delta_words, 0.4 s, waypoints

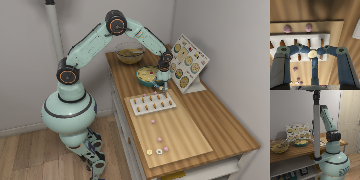R 178 825 1020, 1 100 -1, 96 -1 -27, 22, tips 0 -23 132, 12 7 132, -18 10 132. Base. Camera 921, 0 63 77, 100 0 0

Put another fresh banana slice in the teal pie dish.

R left 2 down 6 away 157 tipaway 1 ccw 5 close 15t500502499i498499499m502499498 B500500500
